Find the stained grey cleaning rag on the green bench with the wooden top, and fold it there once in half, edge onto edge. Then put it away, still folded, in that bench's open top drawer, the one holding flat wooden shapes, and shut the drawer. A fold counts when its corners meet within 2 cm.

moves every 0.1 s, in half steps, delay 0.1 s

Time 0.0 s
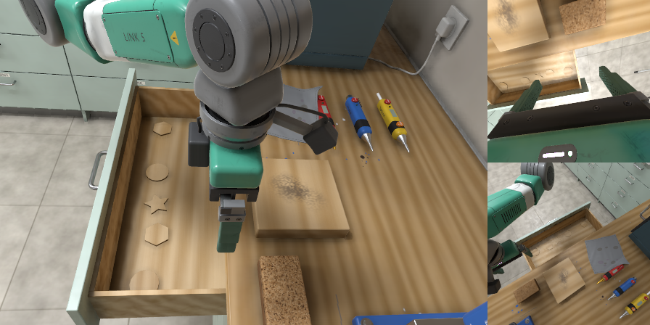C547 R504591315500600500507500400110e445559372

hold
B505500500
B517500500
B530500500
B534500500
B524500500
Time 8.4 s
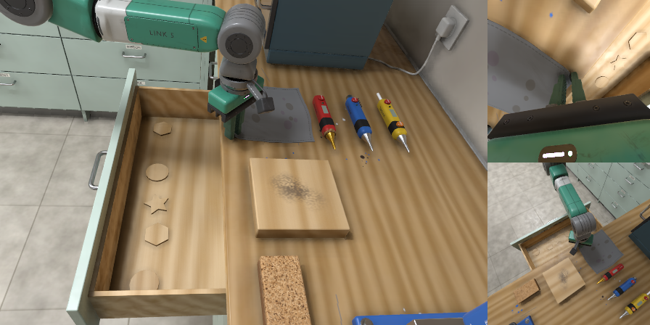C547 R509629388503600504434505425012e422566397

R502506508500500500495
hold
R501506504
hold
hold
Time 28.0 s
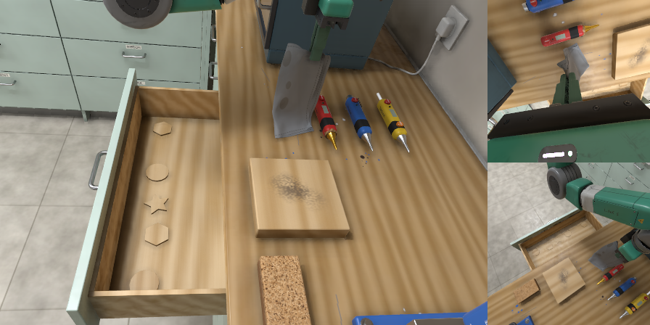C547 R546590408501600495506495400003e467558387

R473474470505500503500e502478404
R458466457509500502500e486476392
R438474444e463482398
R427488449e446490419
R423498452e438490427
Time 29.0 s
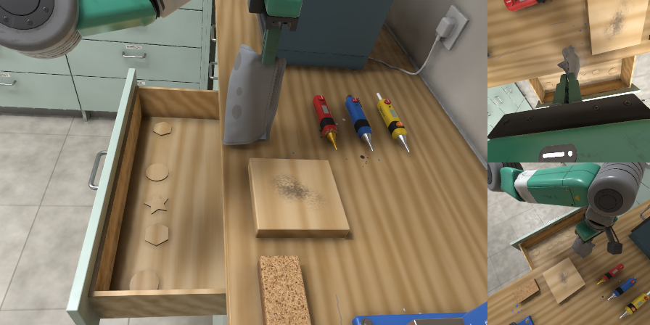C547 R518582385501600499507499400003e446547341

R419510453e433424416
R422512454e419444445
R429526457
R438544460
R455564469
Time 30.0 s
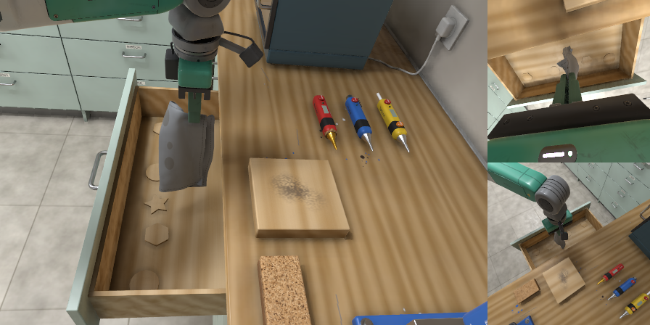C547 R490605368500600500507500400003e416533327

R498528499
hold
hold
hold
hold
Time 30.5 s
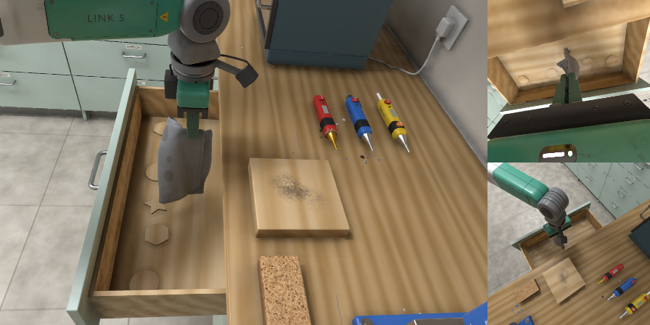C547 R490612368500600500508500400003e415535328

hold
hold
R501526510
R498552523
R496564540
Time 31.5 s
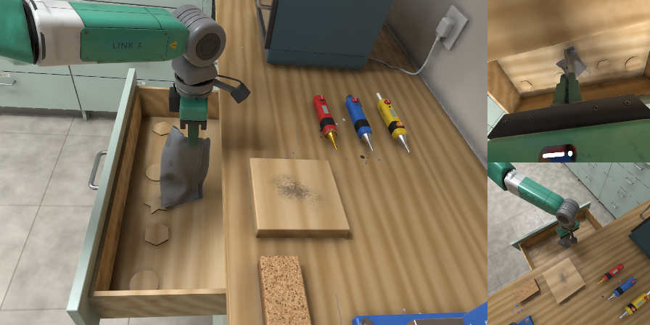C547 R489629380500600500508500400003e421544336

R495558561e513536548
R493558562
R495558561
R494556564
R495550561
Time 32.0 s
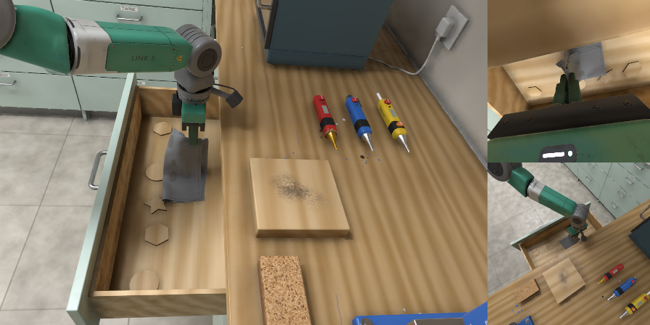C547 R488645396500600500508500400003e425553349

R496544557
R496540557
R496538555e524518537
R496538555e532514535
R497536550e533510533
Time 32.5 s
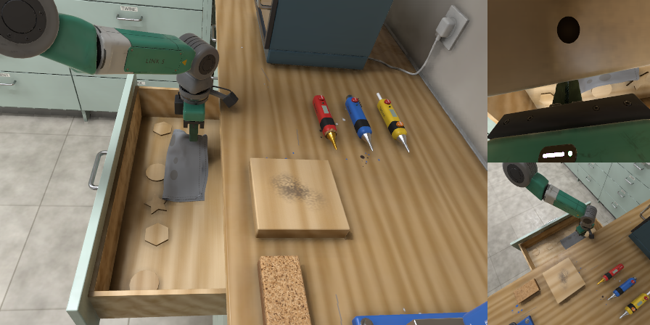C547 R486659414500600500508500400003e431560361

R496534538e524508529
R499532519
R500530506
R501526502
R500516500
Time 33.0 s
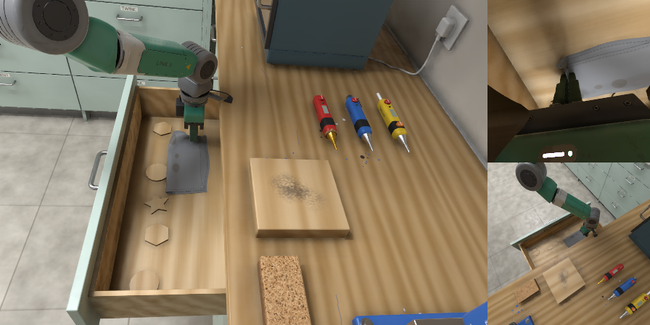C547 R486668422500600500508500400003e436562369

hold
hold
hold
R500500506500500500511
R499500513500500500527
R499500519
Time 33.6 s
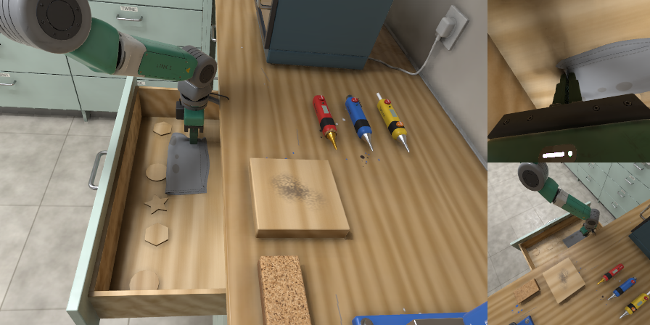C547 R486670422500600500508500400009e437563370

R498494517500500500504
R499468511e511492479
R499436498e521482445
R502414475e515472424
R500406461
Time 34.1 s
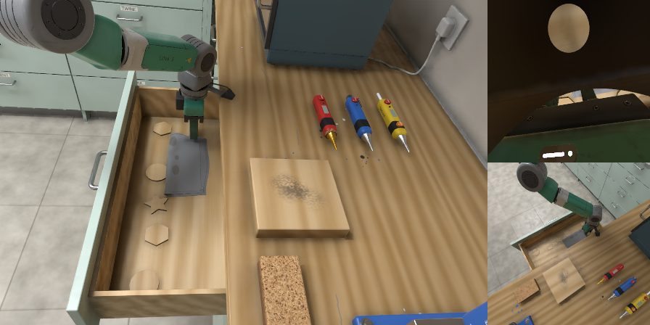C547 R486666425500600500508500400034e439561366

R499404449
R498406445
R497406443
R498410445e482460439
R500424454
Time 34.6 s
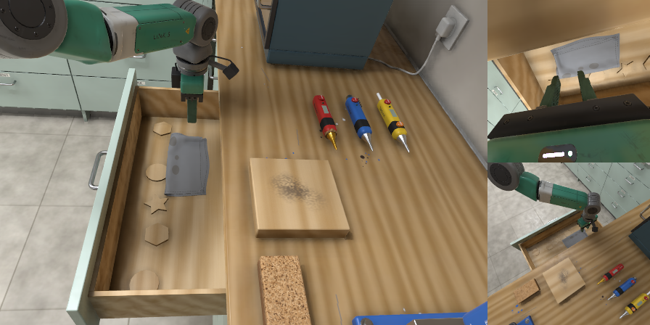C547 R485638412501600500508500400034e438551345

R499442465
R501470481
hold
R500498500
hold
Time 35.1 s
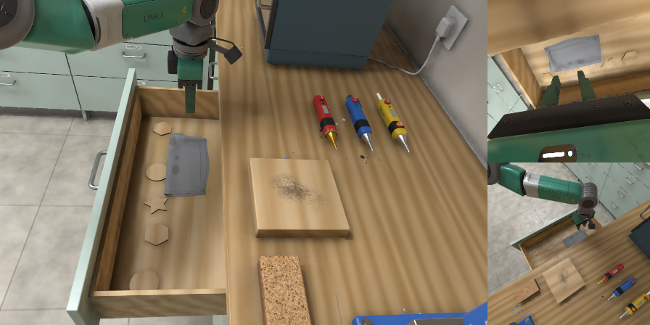C547 R485626405500600500508500400034e435545337

R500500500 B499500500
B492500500
B480500500
B465500500
B452500500
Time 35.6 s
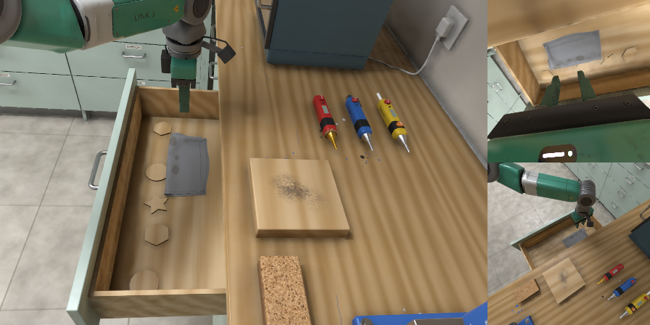C547 R480626405500600500508500400034e432545337

B443500500
B439500500
B440500500
B443500499
B450500499
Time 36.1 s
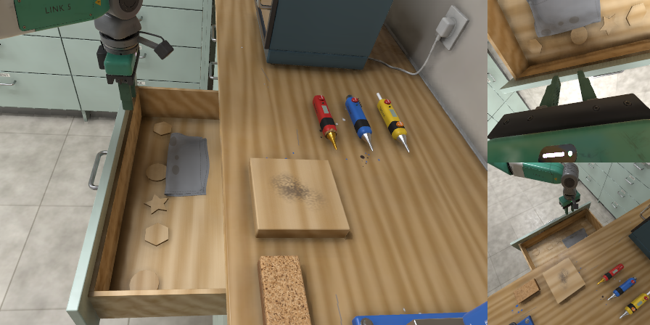C547 R449626402500600500508500400034e403545335

B461500500
B475500500
B490500500
hold
hold
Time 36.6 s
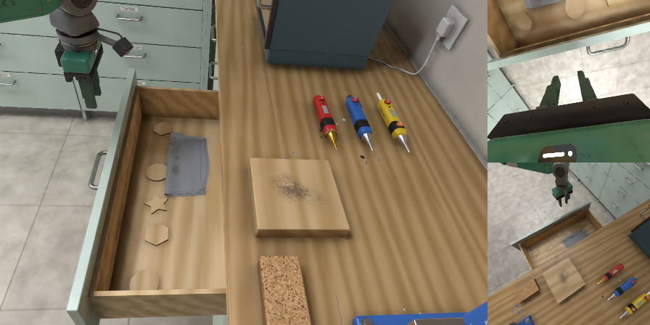C547 R434626401500600500508500400034e385545334

hold
hold
hold
R499530498501500496480
R500562494500500494466
R502588493500500492500
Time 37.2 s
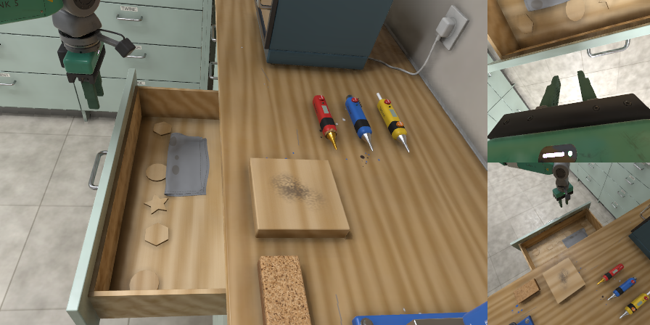C547 R435626401500600500508500400034e385546334

R507596496501500489500
R510594499501500489500e511516524
R515582500501500489500e522514521
R527552501501500489500e521510517
R538524502501500489500
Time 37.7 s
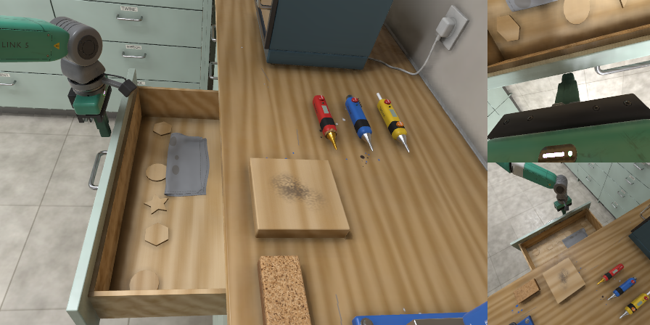C547 R437651400509600500507500400000e388550340

R550506503503500487500
R562502506501500481500
R584502507501500473500
R601502508503500466500
R608502509505500464500
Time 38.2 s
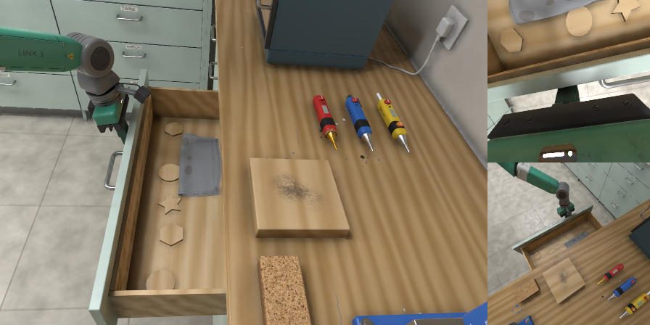C547 R451655401524597501507500400000e390552344

R608500509502500462500
R608500509502500462500
R610500510503500464500
R610500510503500464500
R608498509503500464500
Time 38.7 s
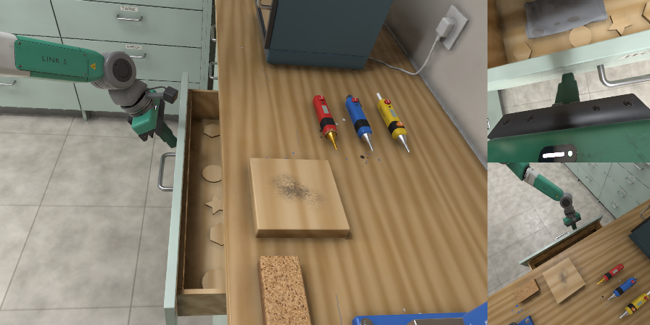C547 R476656403551586504507500400000e392558356

R599498507503500466500
R586496506503500472500
R564498506501500481500
R542500503499500490500
R533500501500502494500
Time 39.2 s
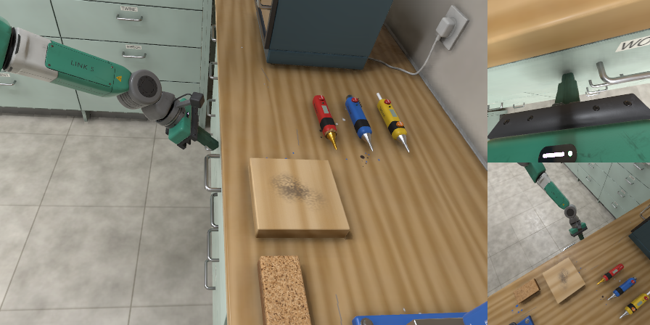C547 R502656405574567506508500400000e395564376

R532500502500502494500
R521500503
R504498501500500500510
R504502499500500500505
hold
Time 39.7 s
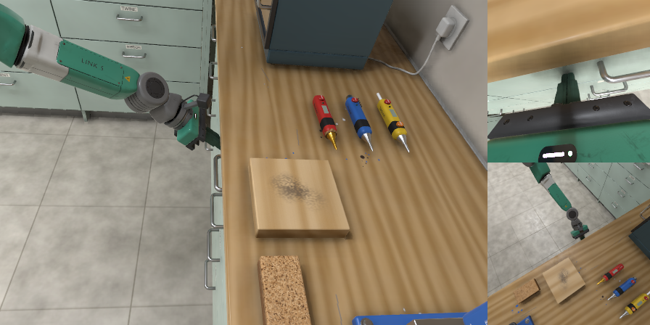C547 R507656406576565506508500400010e399563380

hold
hold
R500498500500500500506
R485496498
R468494498e457508495
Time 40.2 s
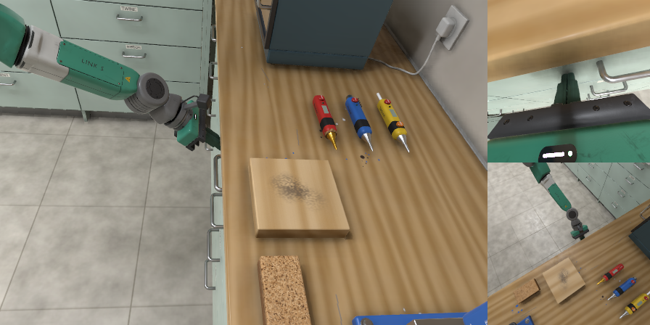C547 R507656405576565506507500400002e398564380

R460492498500500500538e454504483
R462482498499500502500e464498458
R458476497499500504540
R453472496500498506537
R453468496500498508540
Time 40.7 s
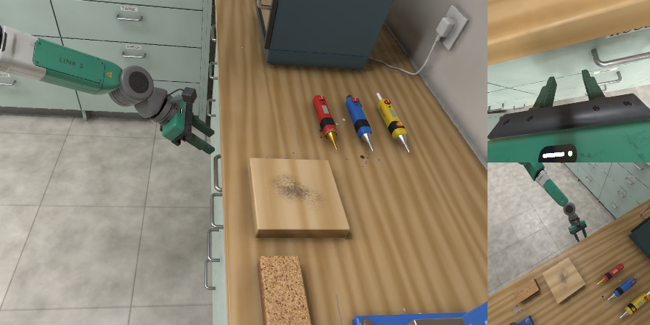C547 R497652405575566505507500400061e388564373

R458466497498500509532
R460468498498500509500
R473478499500500506500
hold
R500498500
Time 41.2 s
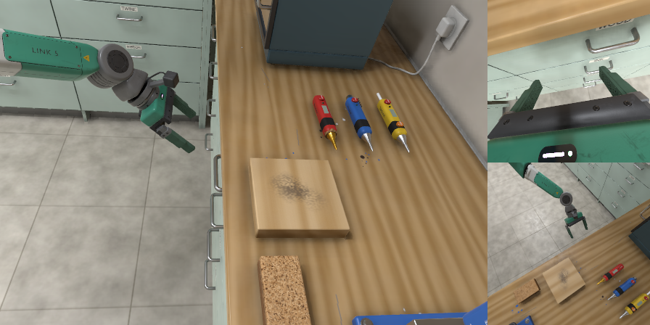C547 R486645404571571505507499400110e384559357

hold
hold
hold
hold
hold
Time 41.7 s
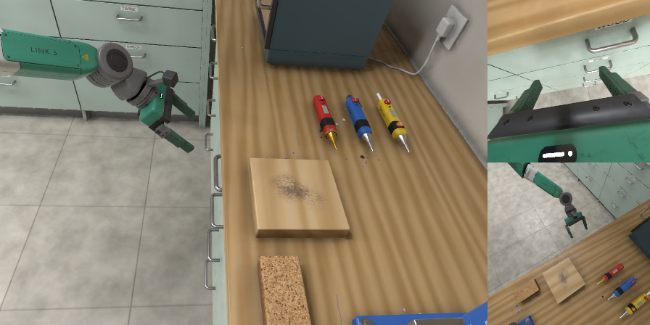C547 R486644404570571505507500400110e385559357

hold
hold
hold
hold
hold
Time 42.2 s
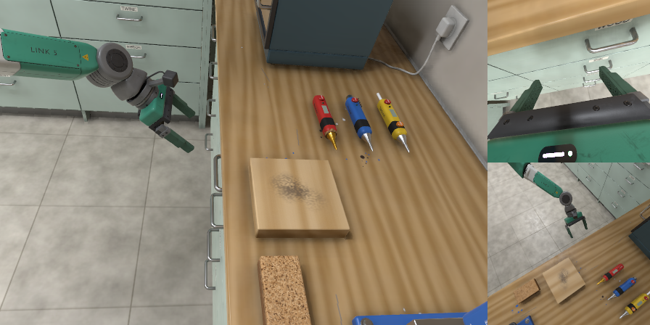C547 R486644404570571505507499400110e385559357

done
